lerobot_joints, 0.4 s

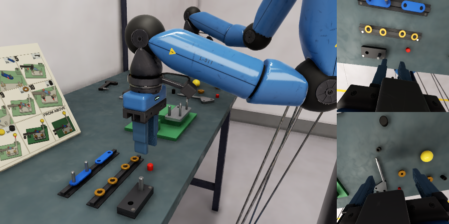R joints 23 19 88 0 -106 -23, 508 -400 121, 0 0 -100, 0 -100 0, 94. L joints 15 -12 120 1 -109 -15, 347 286 104, 0 -1 -100, 0 -100 1, 30. Torso joints 819. Base. Camera 99 723 379, 38 -85 -37, -91 -42 3
{"right_j1.pos": 23.3, "right_j2.pos": 18.6, "right_j3.pos": 87.7, "right_j4.pos": 0.0, "right_j5.pos": -106.3, "right_j6.pos": -23.3, "right_grip.pos": 100, "left_j1.pos": 15.1, "left_j2.pos": -11.6, "left_j3.pos": 120.3, "left_j4.pos": 0.5, "left_j5.pos": -108.7, "left_j6.pos": -15.0, "left_grip.pos": 31, "t1.pos": 819.0, "forward.pos": 0.0, "left.pos": 0.0, "turn_left.pos": 0.0}

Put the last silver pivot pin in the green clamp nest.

{"right_j1.pos": 23.3, "right_j2.pos": 18.6, "right_j3.pos": 87.7, "right_j4.pos": 0.0, "right_j5.pos": -106.3, "right_j6.pos": -23.3, "right_grip.pos": 100, "left_j1.pos": 22.3, "left_j2.pos": -12.2, "left_j3.pos": 115.1, "left_j4.pos": 0.0, "left_j5.pos": -102.8, "left_j6.pos": -22.3, "left_grip.pos": 32, "t1.pos": 819.0, "forward.pos": 0.0, "left.pos": 0.1, "turn_left.pos": 0.0}
